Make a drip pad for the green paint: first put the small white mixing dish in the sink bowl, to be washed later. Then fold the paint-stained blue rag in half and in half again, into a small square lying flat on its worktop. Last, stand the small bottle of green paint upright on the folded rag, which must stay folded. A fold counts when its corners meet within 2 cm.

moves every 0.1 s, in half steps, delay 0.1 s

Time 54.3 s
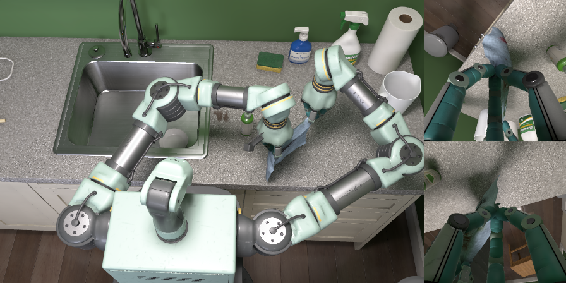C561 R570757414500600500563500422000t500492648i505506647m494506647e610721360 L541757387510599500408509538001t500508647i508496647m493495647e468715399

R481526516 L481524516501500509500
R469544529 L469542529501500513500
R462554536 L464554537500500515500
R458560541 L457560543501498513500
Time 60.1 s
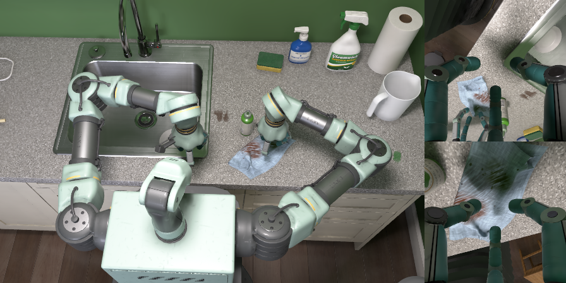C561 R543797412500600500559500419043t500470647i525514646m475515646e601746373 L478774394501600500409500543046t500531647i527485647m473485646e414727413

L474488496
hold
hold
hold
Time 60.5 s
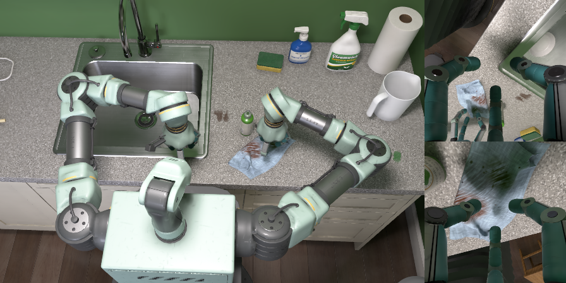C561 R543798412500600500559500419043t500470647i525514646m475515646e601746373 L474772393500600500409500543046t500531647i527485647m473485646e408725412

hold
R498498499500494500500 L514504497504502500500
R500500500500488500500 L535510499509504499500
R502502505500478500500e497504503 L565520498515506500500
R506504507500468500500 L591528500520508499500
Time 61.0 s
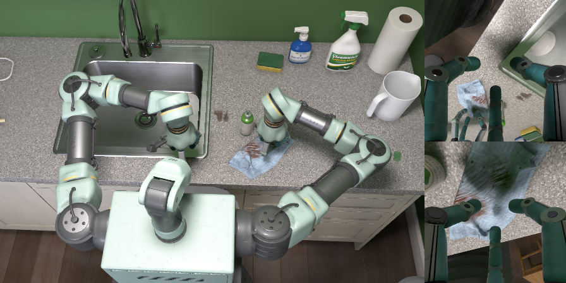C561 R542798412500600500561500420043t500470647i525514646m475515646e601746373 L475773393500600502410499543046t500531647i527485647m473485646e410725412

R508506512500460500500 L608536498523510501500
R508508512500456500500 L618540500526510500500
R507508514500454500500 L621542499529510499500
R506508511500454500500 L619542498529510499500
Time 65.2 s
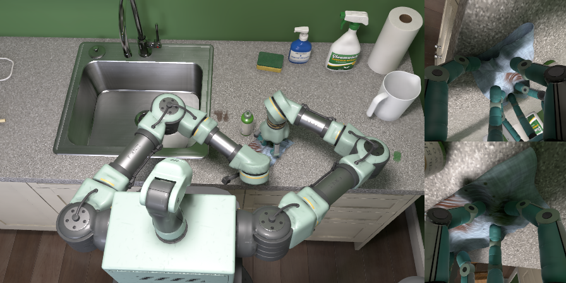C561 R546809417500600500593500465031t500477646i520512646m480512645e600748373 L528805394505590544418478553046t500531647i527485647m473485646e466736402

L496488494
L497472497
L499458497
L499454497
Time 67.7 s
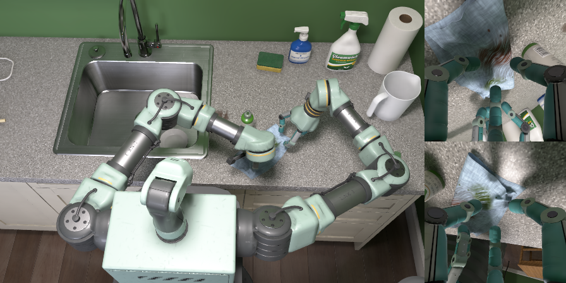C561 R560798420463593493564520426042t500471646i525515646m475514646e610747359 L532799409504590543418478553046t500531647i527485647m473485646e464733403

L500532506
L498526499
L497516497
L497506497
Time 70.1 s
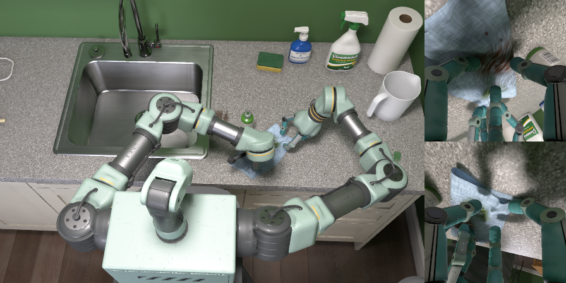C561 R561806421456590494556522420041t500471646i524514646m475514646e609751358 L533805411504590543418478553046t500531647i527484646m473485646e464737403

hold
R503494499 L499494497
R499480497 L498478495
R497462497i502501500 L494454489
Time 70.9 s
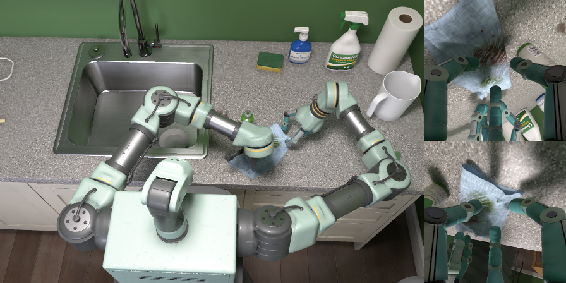C561 R561799422458591498556524420042t500471646i526515647m475514646e610748357 L529795409504591541418479554047t500531647i527484647m473485646e462731404

R420492479535504484500 L380442467473500502500
R417498475537504483500 L375448467473500504500
R421502471537504483500 L373452466473500504500
R432504464534504486500 L373454466473500504500
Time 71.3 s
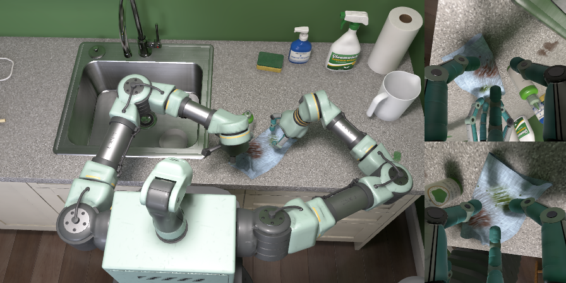C561 R549798419467593515557532424043t500471646i526515647m475514646e611749355 L511785403503596529419486556046t500531647i527485646m473485646e446726410

R447504466529504488500 L371452468471500503500
R462502472521502491500 L371454468471500503500
R475500481 L373454468471498503500
L379456469473500504500
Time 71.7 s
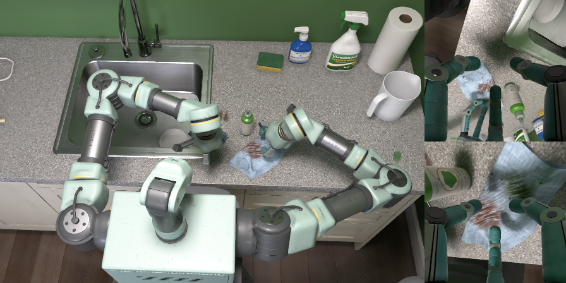C561 R541799415474592530558540429043t500471646i526515647m475514646e611751354 L491778398502599514419493558046t500531647i527485646m473485646e427724413

L396464473477500504500
L422472479481500503500
L452482485
L476490490
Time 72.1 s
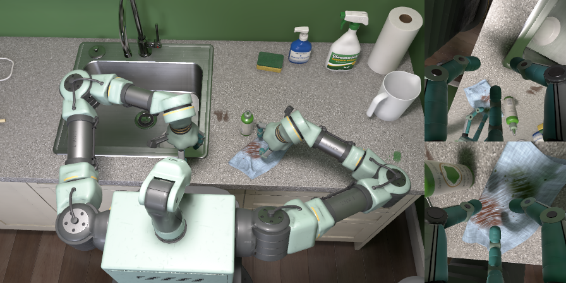C561 R540799415474592531558540429043t500471646i526515647m475514646e611752354 L475773394500600502419499558046t500531647i527485646m473485646e410723412

hold
R499498497
hold
hold
R497512497t500491500i507504499m492505500
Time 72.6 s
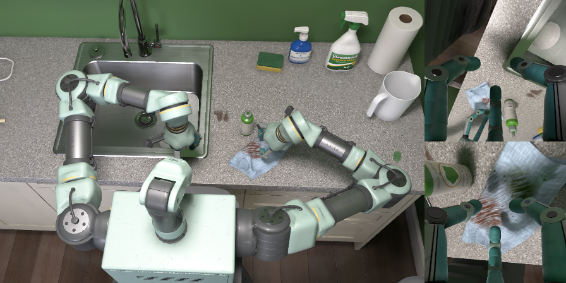C561 R541799415474592531558540429043t500471646i526515647m475514646e611752354 L474772393500600500419500558046t500531647i527485646m473485646e407723412

R499524497
R499534497i506503500
R498532499i503502500
R498528499
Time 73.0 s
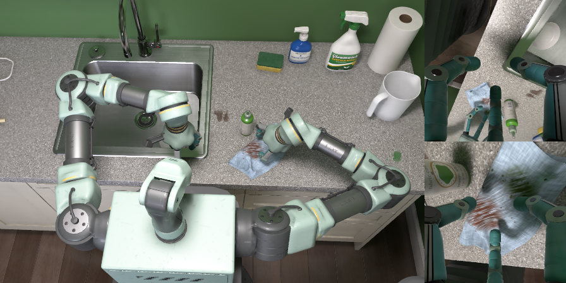C561 R540802414474592531558540429058t500463646i532518646m468518647e611753353 L474773393500600500419500558046t500531647i527485646m473485646e407723412

R496524499
hold
R499508497
R510500496502494501500
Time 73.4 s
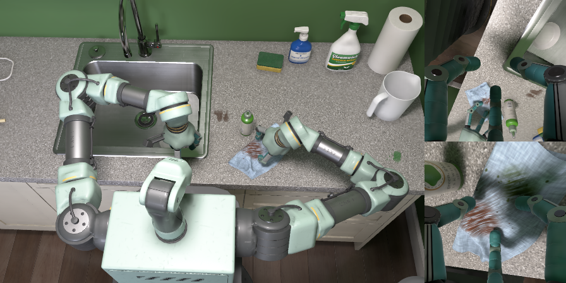C561 R540807415474592531558540429060t500462646i533519646m467519646e611755353 L474773393500600500419500558046t500531647i527485646m473485646e407723412

R523500492502488501500
R539500488502478501500
R552500484500472500500i501501501
R564500480500466500500
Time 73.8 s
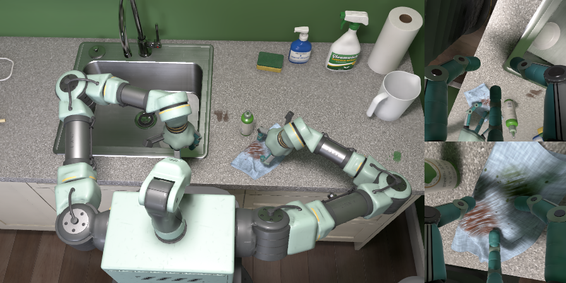C561 R543807414472591530562541433059t500462646i532518646m467518646e612754350 L474773393500600500419500558046t500531647i527485646m473485646e407723412

R574500478500462500500i501502501m500502501
R581500474500458500500m500503501
R588498475500456500500i502503501
R590498474500452500500m500504501
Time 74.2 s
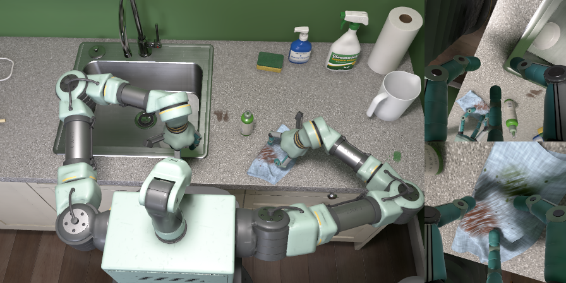C561 R554807411467591524574541446058t500462646i532517646m467517646e616748341 L474773393500600500419500558046t500531647i527485646m473485646e407723412

R595500473500450500500i502504501
R595500472500450500500m500504501
R594500471500452500500
R588500473500454500500i502504501
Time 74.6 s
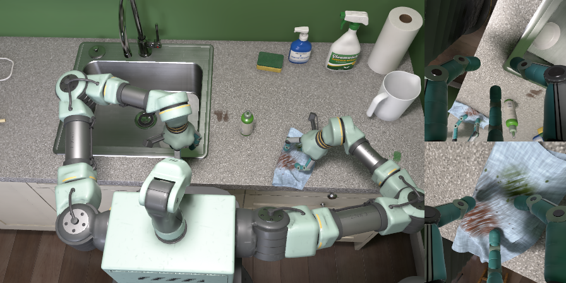C561 R568807407462591515585541467058t500462646i532518647m468518647e619743334 L474773393500600500419500558046t500531647i527485646m473485646e407723412

R584500473500456500500
R576500477500458500500i502504501m498504501
R570500476500462500500
R559500481500468500500i501504500m498505500
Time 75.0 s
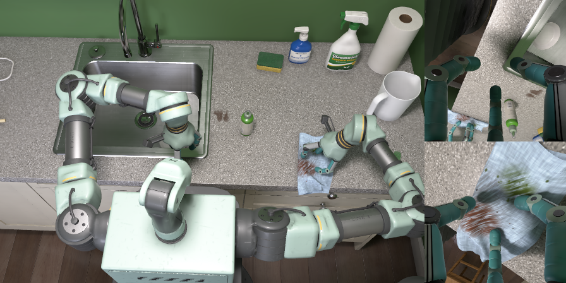C561 R582807403459591505591541489059t500462646i533518647m468518647e620741331 L474773393500600500419500558046t500531647i527485646m473485646e407723412

R550500483500474500500
R533502487i501504500
hold
Rm498503501
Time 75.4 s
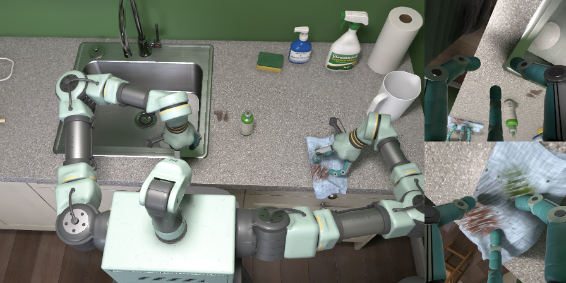C561 R590806400459591499591541503060t500462646i533519647m468520646e620740331 L474773393500600500419500558046t500531647i527485646m473485646e407723412

hold
Rm497503501
Ri500503500
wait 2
R505500498500502500500i500503501m497504501
R512500498500506500500
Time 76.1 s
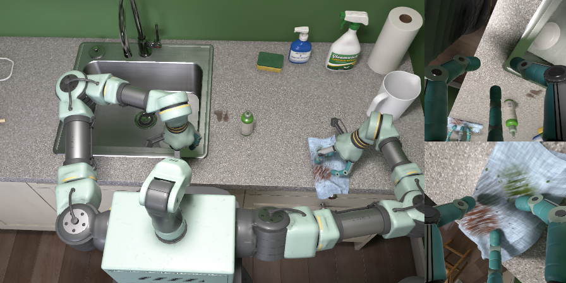C561 R591807400459591499591541504060t500462646i533519646m468519646e620740331 L474773393500600500419500558046t500531647i527485646m473485646e407723412

R521500502500512500500
R527500502500516500500m497504501
R531502504500518500500
R535502505500520500500
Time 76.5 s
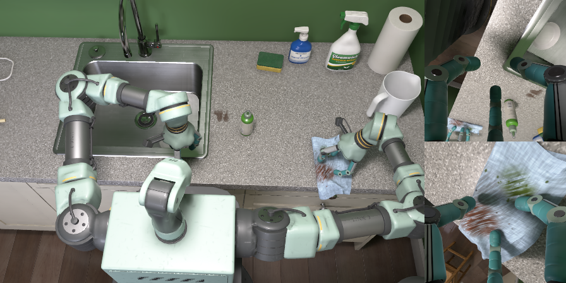C561 R594806401459591501591541498060t500462646i532519647m466519647e620740330 L474772393500600500419500558046t500531647i527485646m473485646e407723412

R535502505501520498500m498503501
R535502505501520498500
R529502503500518500500m499504501
R525502503500514500500i502503501
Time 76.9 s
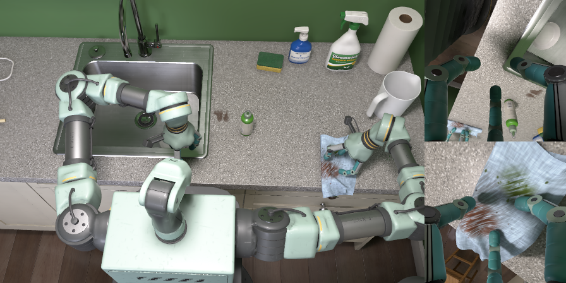C561 R600806402460591505591541489060t500462646i532519647m465519647e620739329 L474773393500600500419500558046t500531647i527485646m473485646e407723412

R517502500500510500500m500504501
hold
Rm501504501
hold
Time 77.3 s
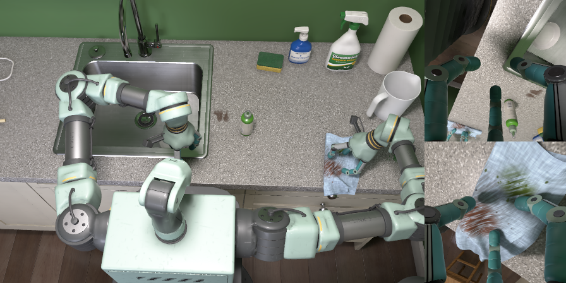C561 R602806403460591507590541484060t500462646i532519647m466518647e620739329 L474773393500600500419500558046t500531647i527485646m473485646e407723412

Ri502503500m501505500
hold
R501502496500502500500
R505500493500504500500
R506500490500506500500i502502501
R507500488500508500500
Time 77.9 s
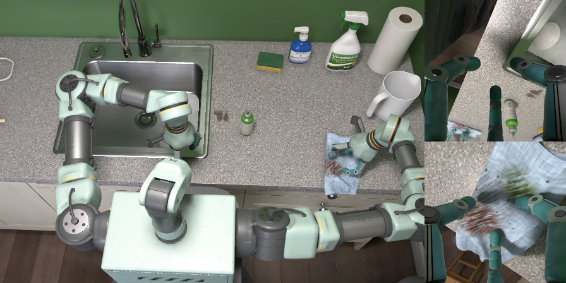C561 R603807402460591508590541483060t500462646i533519646m468519646e620739329 L474773393500600500419500558046t500531647i527485646m473485646e407723412

R507500488500508500500
hold
R501498492501502498500
R498488495504496495500
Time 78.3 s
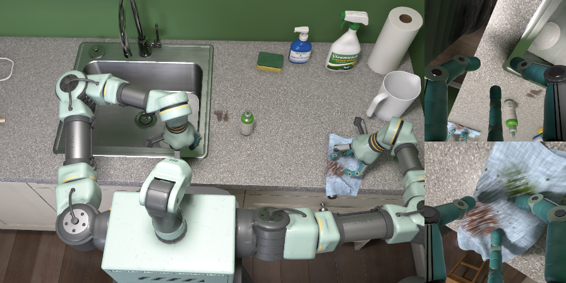C561 R604806401460591509589541479060t500462646i534519647m468520646e621738327 L474772393500600500419500558046t500531647i527485646m473485646e407723412

R498476495509490488500i500502500m498502501
R496460494514482482500i499502500m497502501
R494450489518476477500i499499499m499498500
R492448477521472474500m500497499
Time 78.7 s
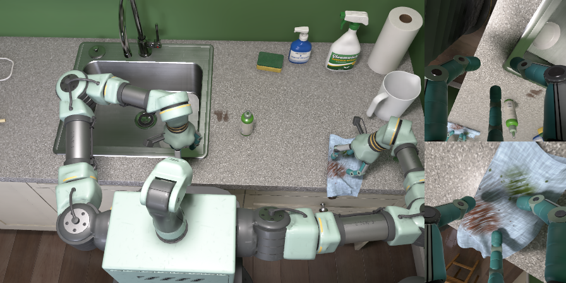C561 R604803401466593511592536486063t500462646i534521647m467522647e621736325 L474773393500600500419500558046t500531647i527485646m473485646e407723412

R491456464522472472500
R490468449523470470500i500499500
R490478438523470470500
R490486429523470470500
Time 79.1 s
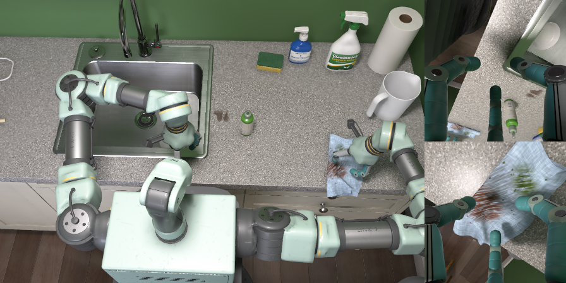C561 R604797395478596519598521505061t500462646i533519646m467519646e621730316 L474772393500600500419500558046t500531647i527485646m473485646e407723412

R487490426523470470500
R485490425523470470500
R485492425523468470500
R487494426522468472500e474454419
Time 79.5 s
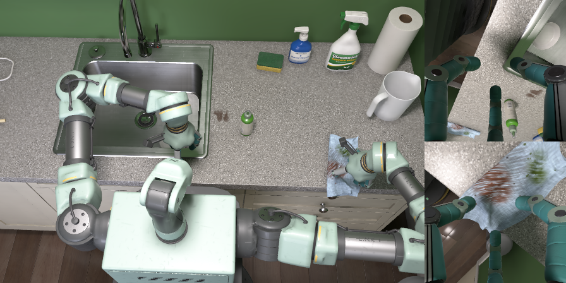C561 R602796384491596528597503523061t500462646i533519646m467519646e619720303 L474772393500600500419500558046t500531647i527485646m473485646e407723412

R487498430524470473500
R489506437526472474500
R489520446529476477500
R493534454535486484500
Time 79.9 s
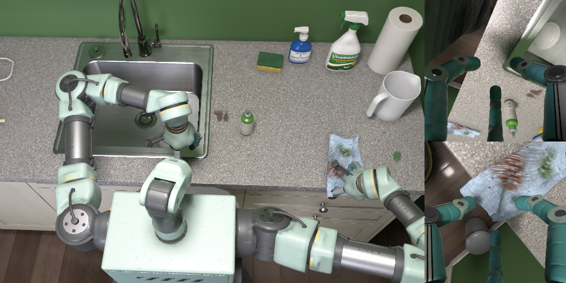C561 R601796374500592540591484537060t500462646i533519646m467519646e615713289 L474772393500600500419500558046t500531647i527485646m473485646e407723412

R493546463542492491500
R494558472547498495500
R494566478546498497500
R491568484544498498500e461636413 Le500500500
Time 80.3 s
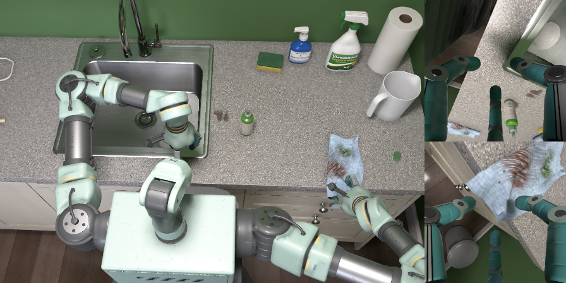C561 R601804369503580560588470536060t500462646i533519646m467519646e611716277 L474773393500600500419500558046t500531647i527485646m473485646e407723412

R492562488537498500500e455636419
R490550492530498501500e457614440
R491534494520500499500
R495518496511500500500
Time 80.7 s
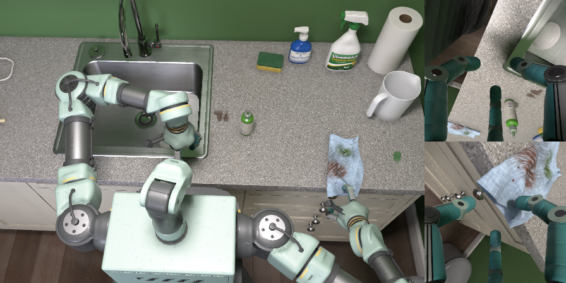C561 R601813368503566575588462530061t500462646i533519646m467519646e604737264 L474772393500600500419500558046t500531647i527485646m473485646e407723412

hold
R499500497
hold
hold
hold
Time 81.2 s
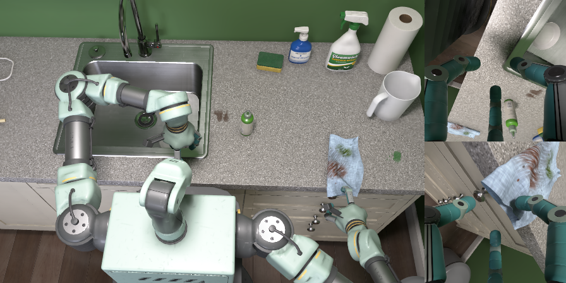C561 R600815368503564577588462528061t500462646i533519646m467519646e602742261 L474773393500600500418500558046t500531647i527485646m473485646e407723412

R499498504t500496500i503502500m497502500
R498498510t500494500i505503500m495503500e504514510
R498500521e506524511
R499500530e508534518
R498498536e510538523
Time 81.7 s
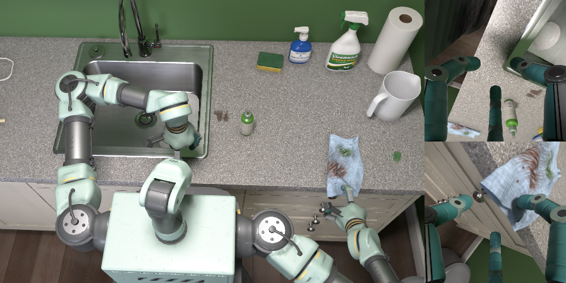C561 R600815370503564577588462528069t500457646i537521646m463521646e602744262 L474773393500600500419500558046t500531647i527485646m473485646e407723412

R500496539e510538523
R500492537e509534525
R501490530e509526525
R499492519
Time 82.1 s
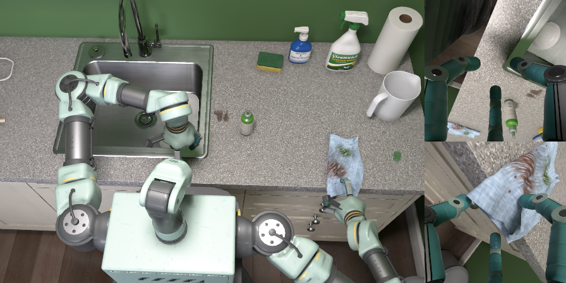C561 R601815376503564577588462528072t500456646i538522646m462522646e603750265 L474772393500600500419500558046t500531647i527485646m473485646e407723412

hold
hold
hold
R498496499i499500500
R498490499t500505500i496498500m504497500
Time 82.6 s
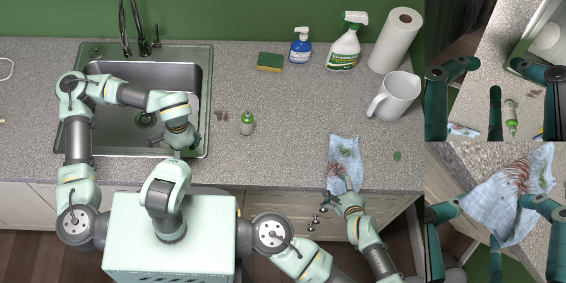C561 R601814378503564577588462529072t500456646i538522646m462522646e604751267 L474773393500600500419500558046t500531647i527485646m473485646e407723412

R498484499
R498478499i496497500
R499474497t500504500i496497500m504498500
R497474497t500504500i496497500m504498500
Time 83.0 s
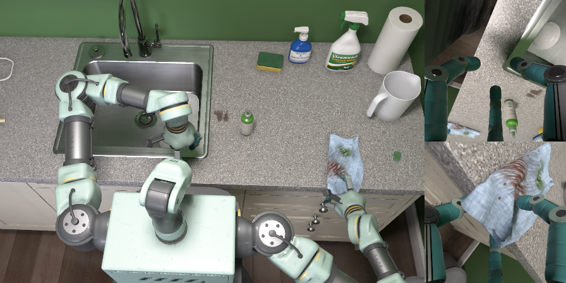C561 R601812378503564577588462528063t500461646i534520646m466520646e604750267 L474773393500600500419500558046t500531647i527485646m473485646e407723412

R497472497t500504500i496498500m504498500
R496474499t500504500i496498500m504498500
R498474499t500504500i496498500m504498500
Rt500504500i496498500m504498500
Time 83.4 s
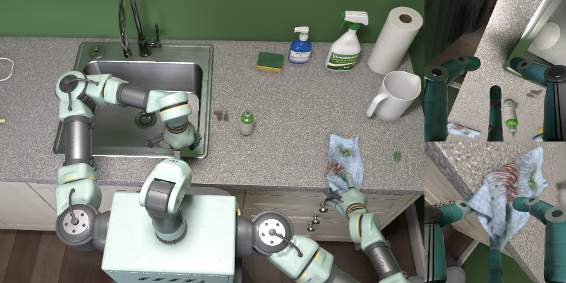C561 R601809378503564577588462528053t500466646i530517646m470517646e604748267 L474773393500600500419500558046t500531647i527485646m473485646e407723412

R498488499t500504500i496498500m504498500
Rt500504500i496498500m504498500
Rt500504500i496498500m504498500
Rt500504500i496498500m504498500
